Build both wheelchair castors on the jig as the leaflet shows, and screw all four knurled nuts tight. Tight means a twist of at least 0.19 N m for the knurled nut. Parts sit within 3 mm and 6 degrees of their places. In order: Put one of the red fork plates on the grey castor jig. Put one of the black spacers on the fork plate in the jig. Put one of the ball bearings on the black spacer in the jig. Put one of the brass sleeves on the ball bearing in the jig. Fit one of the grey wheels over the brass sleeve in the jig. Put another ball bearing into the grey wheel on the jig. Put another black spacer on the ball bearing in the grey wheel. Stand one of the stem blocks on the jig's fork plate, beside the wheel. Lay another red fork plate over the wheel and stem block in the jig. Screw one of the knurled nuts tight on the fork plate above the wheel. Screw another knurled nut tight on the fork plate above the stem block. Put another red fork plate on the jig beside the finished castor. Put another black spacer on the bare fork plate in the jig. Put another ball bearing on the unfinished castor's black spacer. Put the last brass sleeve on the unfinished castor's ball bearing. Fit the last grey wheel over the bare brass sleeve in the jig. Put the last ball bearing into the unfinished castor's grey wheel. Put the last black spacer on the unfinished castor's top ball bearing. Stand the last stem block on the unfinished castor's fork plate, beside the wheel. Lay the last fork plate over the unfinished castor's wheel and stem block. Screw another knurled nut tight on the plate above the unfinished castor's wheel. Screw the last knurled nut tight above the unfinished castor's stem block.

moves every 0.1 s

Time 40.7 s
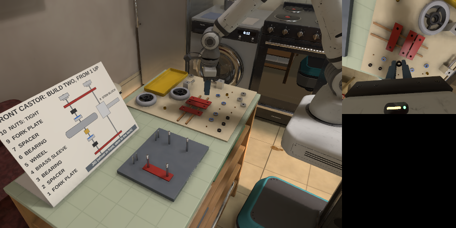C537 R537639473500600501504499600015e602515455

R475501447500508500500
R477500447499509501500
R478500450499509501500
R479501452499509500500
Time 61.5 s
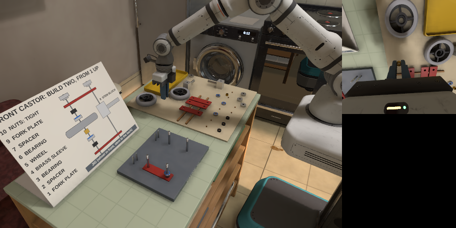C537 R494643475500600500551500586011e574540458

R501484455
R501494449500500499500
R501501447
R501502446
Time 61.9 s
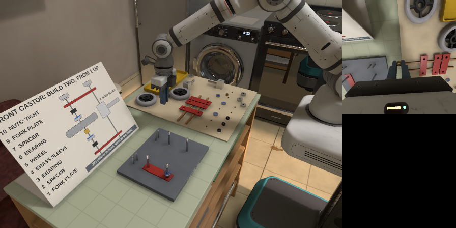C537 R494639455501600501551499586011e576536448

R501501445
R501500444
R501500444
R502499445
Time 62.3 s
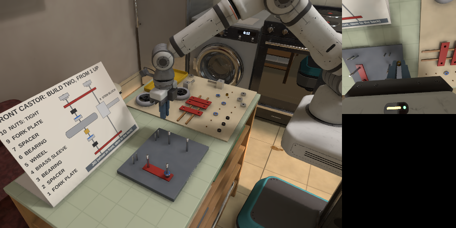C537 R495640433501600501551499586011e576536437

R503499445
R503499445
R503499446
R502499447
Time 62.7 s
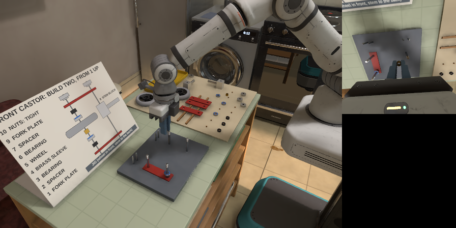C537 R496639410501600501551499586011e576537426

R502500446
R502502446
R503506452
R503508461
